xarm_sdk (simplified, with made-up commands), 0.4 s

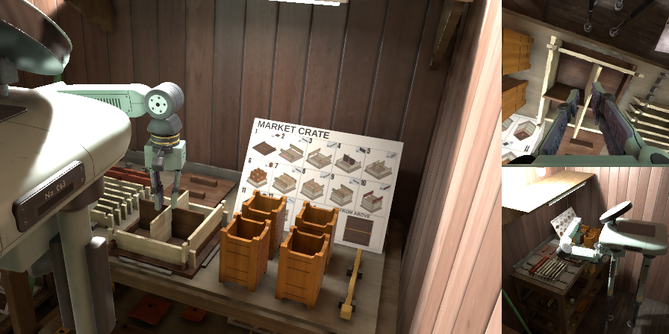R 477 -126 157, 0 0 -100, -15 99 0, 22. Base. Camera -379 -470 663, 90 15 -41, 19 -98 6
arm.set_servo_cartesian([477.1, -125.6, 156.5, 179.8, 0.0, -171.5])
arm.set_gripper_position(153)
base.move(0.0, 0.0, 0.0)

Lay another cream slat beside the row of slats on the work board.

arm.set_servo_cartesian([463.2, -194.3, 147.5, 179.9, 0.2, -186.0])
base.move(-0.3, -0.1, 0.0)
